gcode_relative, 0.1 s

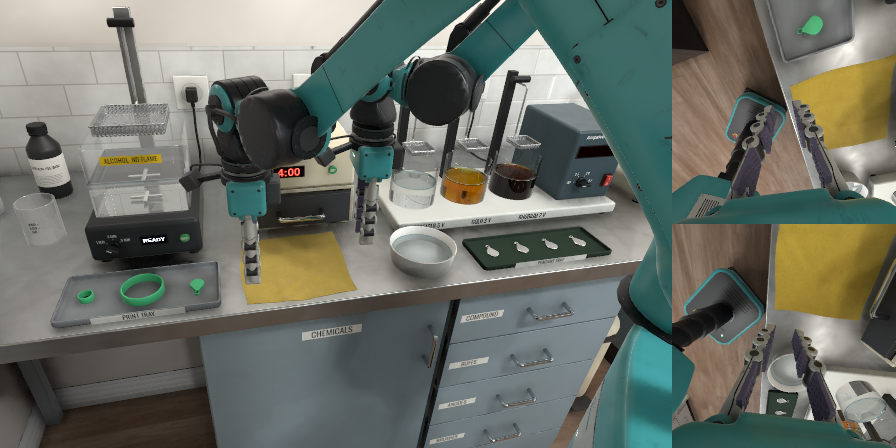R 496 -171 1020, 0 0 -100, 65 -76 0, 27. L 606 -6 996, 0 1 -100, 65 -76 -1, 27. Camera 215 415 1427, 42 -74 -53, -85 -52 4

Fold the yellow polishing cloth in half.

T1 G91 G1 X-0.5 Y3.5 Z-13.5 A-0.4 B-0.1 C0.8 S27.4
T2 G91 G1 X1.7 Y-3.1 Z-9.4 A-0.4 B-0.2 C0.7 S27.2
